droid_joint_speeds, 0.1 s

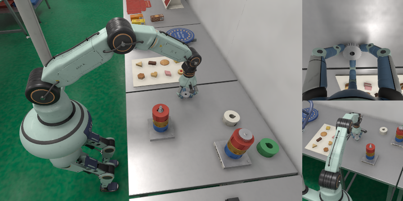R joints -9 52 66 -1 55 -139, 615 99 18, 0 0 -100, -85 53 0, 43, tips 0 -30 146, 25 15 145, -25 15 145. Torso joints 280. Base. Camera 365 -561 760, 5 65 -76, 99 -12 -4

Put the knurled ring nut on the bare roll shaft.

[0.00, -0.15, 0.03, 0.00, 0.12, 0.00, 0.82, 0.000, 0.086, -0.050, -0.100, -0.057, -0.085, 0.100, -0.057, -0.085, 0.000, 0.000, 0.000, 0.00]
